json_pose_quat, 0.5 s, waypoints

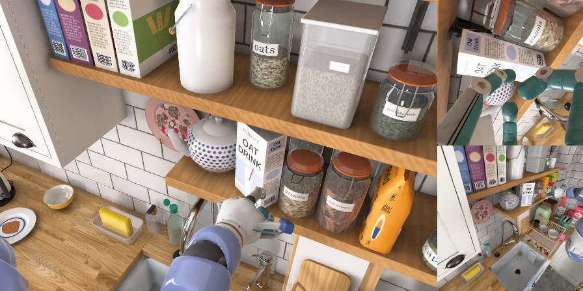R 169 -729 795, 66 -69 -29, -10 30 -95, 9, tips 0 0 147, 17 9 109, -17 9 108. Camera -278 -488 1333, 74 -25 -63, -32 -95 0
{"arm": {"position": [0.169, -0.729, 0.795], "rotation": [0.259, -0.247, 0.764, -0.537], "gripper": 0.009, "thumb": [0.000, 0.000, 0.147], "index": [0.017, 0.009, 0.109], "middle": [-0.017, 0.009, 0.108]}}

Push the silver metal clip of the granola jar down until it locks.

{"arm": {"position": [0.138, -0.769, 0.830], "rotation": [0.197, -0.234, 0.729, -0.612], "middle": [-0.017, 0.009, 0.109]}}
